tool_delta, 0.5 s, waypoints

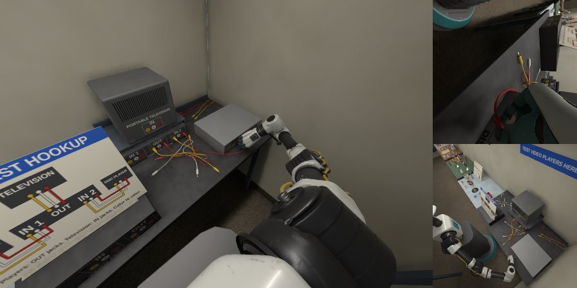R 156 618 589, -39 76 53, -69 14 -71, 0, tips 15 37 124, 16 59 126, 6 45 66, -10 42 58, -21 41 53. Base. Head -38 45. Camera 670, 1 73 69, 100 -1 0

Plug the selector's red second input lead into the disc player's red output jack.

R496499504500499501500t500505498i501493498m500500500r499500499l501500500 B500500500 E503501
